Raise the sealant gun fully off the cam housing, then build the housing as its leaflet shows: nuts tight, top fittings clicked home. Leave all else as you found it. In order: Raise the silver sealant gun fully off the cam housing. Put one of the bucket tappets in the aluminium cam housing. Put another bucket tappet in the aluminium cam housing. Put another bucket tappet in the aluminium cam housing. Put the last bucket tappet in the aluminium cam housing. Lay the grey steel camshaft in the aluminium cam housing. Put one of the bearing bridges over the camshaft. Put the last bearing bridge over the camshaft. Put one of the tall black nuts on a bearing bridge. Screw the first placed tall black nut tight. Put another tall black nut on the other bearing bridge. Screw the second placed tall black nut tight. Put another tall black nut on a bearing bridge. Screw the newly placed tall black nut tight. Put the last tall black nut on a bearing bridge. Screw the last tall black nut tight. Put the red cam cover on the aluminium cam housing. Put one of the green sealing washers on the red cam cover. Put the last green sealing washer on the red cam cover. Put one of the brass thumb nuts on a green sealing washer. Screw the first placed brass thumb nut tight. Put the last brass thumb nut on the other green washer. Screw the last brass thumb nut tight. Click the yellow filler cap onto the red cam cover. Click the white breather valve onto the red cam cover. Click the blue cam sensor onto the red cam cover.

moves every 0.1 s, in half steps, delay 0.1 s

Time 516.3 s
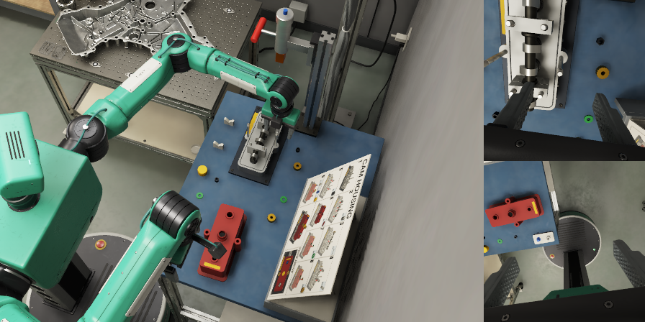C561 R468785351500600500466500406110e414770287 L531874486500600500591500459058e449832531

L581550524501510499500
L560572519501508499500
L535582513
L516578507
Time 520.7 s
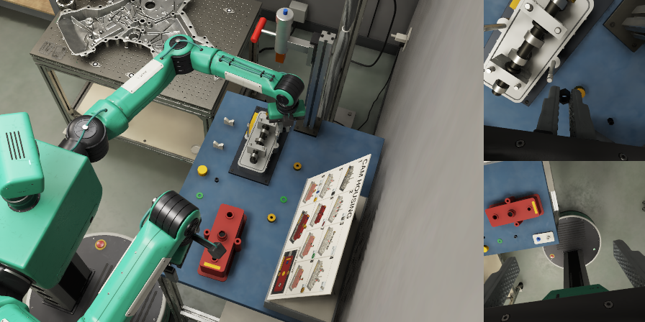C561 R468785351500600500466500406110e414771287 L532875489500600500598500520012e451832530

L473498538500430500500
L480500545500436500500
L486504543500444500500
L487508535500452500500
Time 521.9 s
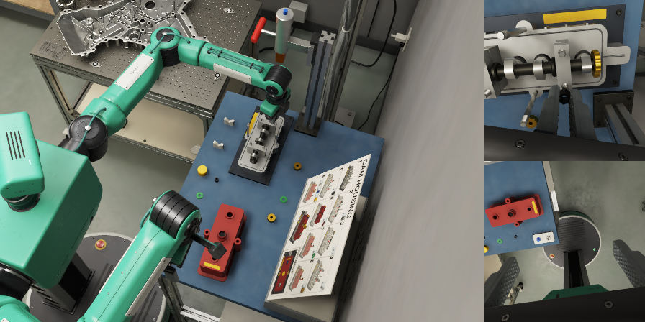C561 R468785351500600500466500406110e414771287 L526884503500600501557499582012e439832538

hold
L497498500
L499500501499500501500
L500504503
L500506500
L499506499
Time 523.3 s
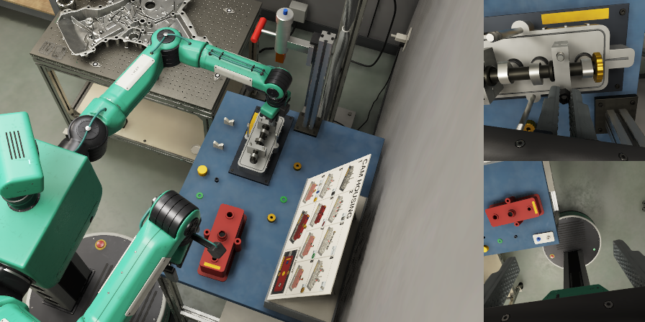C561 R468785351500600500466500406110e414771287 L526888504500600500557500582012e439833538

L499498499
hold
hold
hold
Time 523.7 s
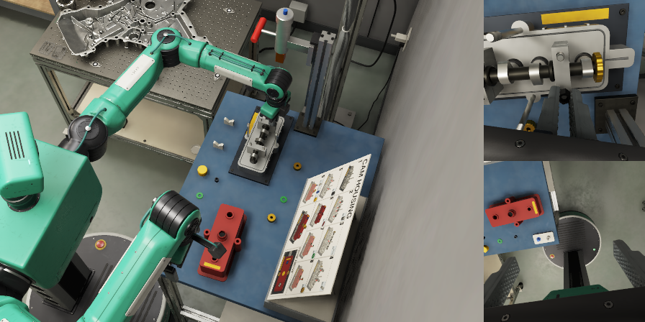C561 R468785351500600500466500406110e414771287 L526888504499600500558500582012e439833538

hold
hold
L497498497499542499500
L497498497499586499500
L497498497500606500500
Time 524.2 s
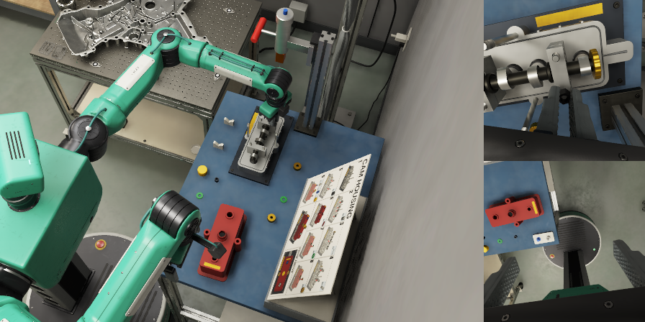C561 R468785351500600500466500406110e414771287 L526888504500600500573500569012e439833538

L497500497500608500500
L497500497500610500500
L497500497500610500500
L497500497500608500500
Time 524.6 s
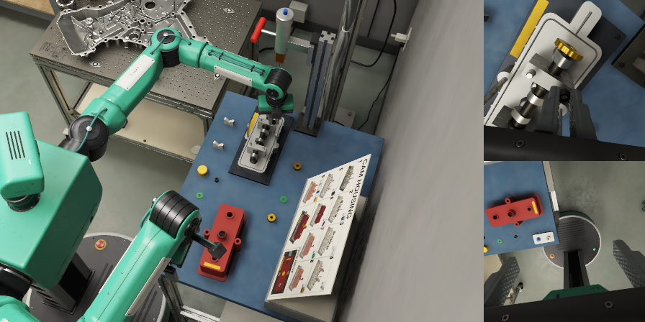C561 R468785351500600500466500406110e414771287 L526888504500600500600500497012e439833538

L497500497500608500500
L497500497500608500500
L497500497500608500500e507496499
L496500496500610500500
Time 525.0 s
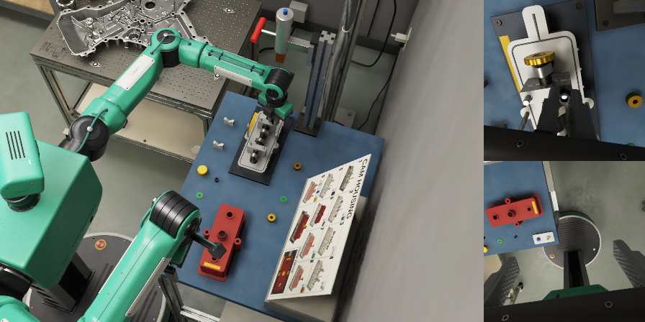C561 R468785351500600500466500406110e414771287 L527888504500600500569500428012e439833538

L496500496500608500500
L494500497501608501500
L494500497501610501500
L494500497501608501500
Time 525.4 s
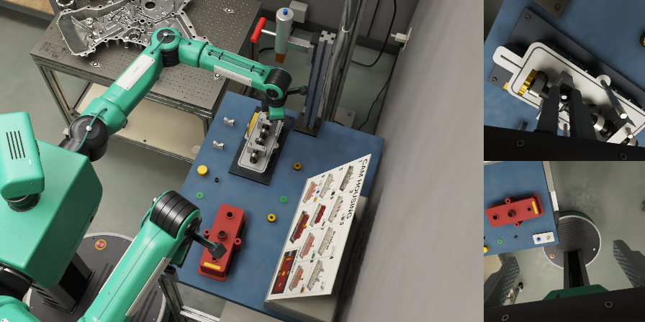C561 R468785351500600500466500406110e414771287 L527888504501600500497500400012e439833538

L494500497500608500500
L494500497500608500500
L496500499501608501500
L496500499501608501500
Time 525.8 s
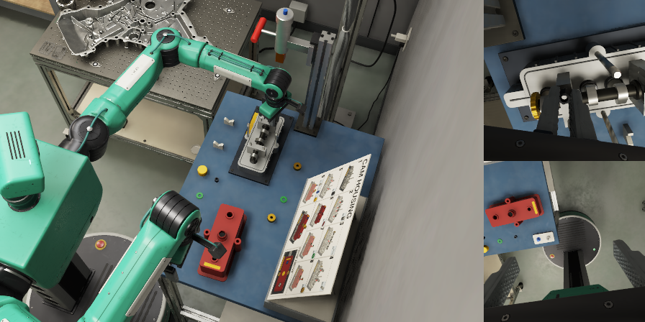C561 R468785351500600500466500406110e414771287 L527888503501600500428500431012e439833538

L496500499500602500500
L496500499500566500500
L497500500501518501514e507494499
L497500500500460500509
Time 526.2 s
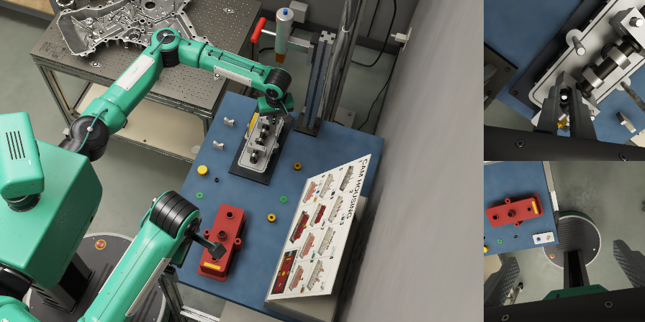C561 R468785351500600500466500406110e414771287 L526888503500600500402500482013e439833538

L499498499500416500500
L496498499500394500500
L497496500500392500500
L497496500500392500500
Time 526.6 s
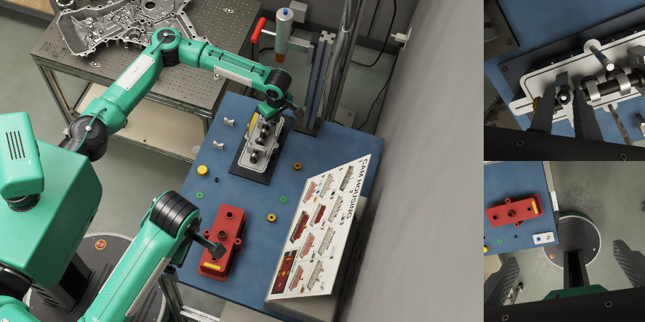C561 R468785351500600500466500406110e414771287 L526889503500600500428500430021e439833538

L497496500500392500500
L499496499500392500500
L499496499500392500500
L497498497500392500500
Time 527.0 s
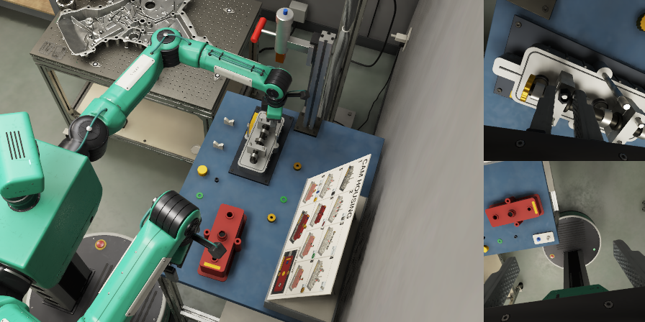C561 R468785351500600500466500406110e414771287 L527888504500600500498500400021e439833538

L496498499500390500500
L497498500500392500500
L497498500500390500500e507496499
L499498499500392500500
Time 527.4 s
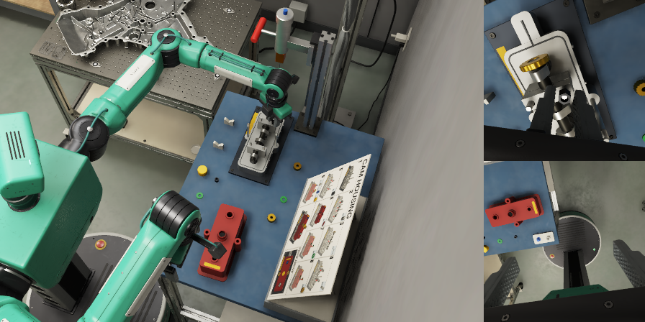C561 R468785351500600500466500406110e414771287 L526888504500600500570500429021e439833538

L499496499501392499500
L496498499500392500500
L496496499500400500500
L497496500500434500500
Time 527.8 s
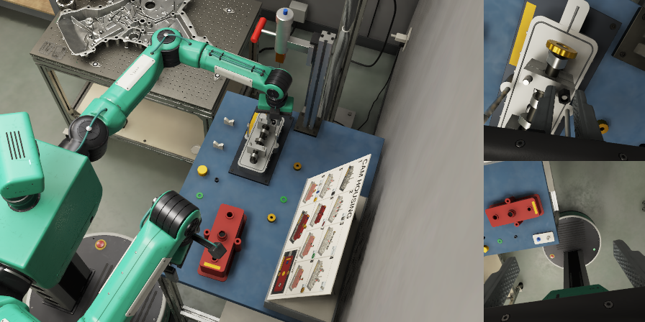C561 R468785351500600500466500406110e414771287 L526889504499600500600501498021e439833538

L499496499501482499479
L497498497501540499500
L497498497500584500500
L497498497500604500500
